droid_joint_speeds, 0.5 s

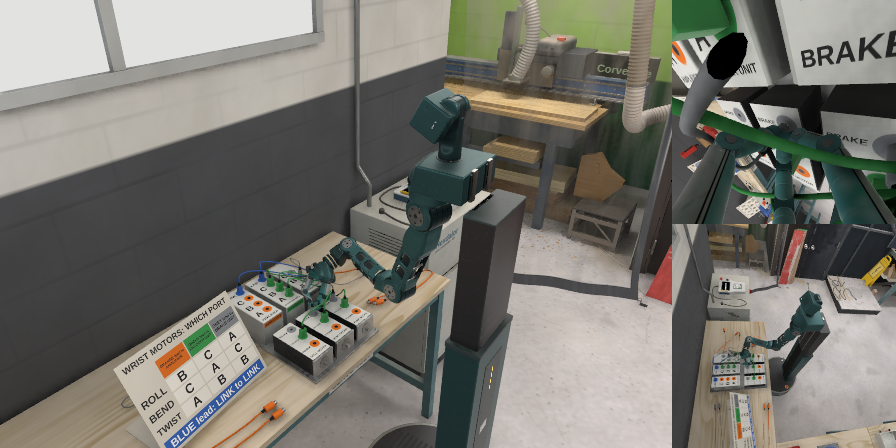R joints 13 12 92 65 -86 141, 456 98 107, -14 59 -80, -72 -61 -33, 0, tips 0 -12 151, 0 0 146, -11 6 152. Torso joints 752. Base. Camera -559 1183 1252, 56 -67 -48, -78 -63 -2

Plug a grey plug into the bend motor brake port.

[0.01, 0.00, -0.02, 0.00, 0.00, -0.02, 1.00, 0.000, 0.000, 0.000, 0.000, 0.000, 0.000, 0.000, 0.000, 0.000, 0.000, 0.000, 0.000, 0.000]
